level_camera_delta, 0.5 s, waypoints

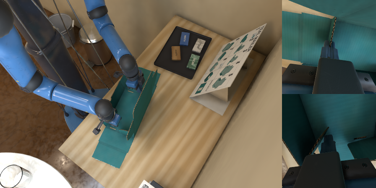R -183 1083 413, 4 100 8, 91 0 -41, 0. L -53 1057 588, 20 98 -8, -38 0 -93, 2. Base. Camera 1912, -4 88 47, 100 4 0

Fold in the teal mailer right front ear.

R496500522502499508501 L499506501503501502498 B500500500
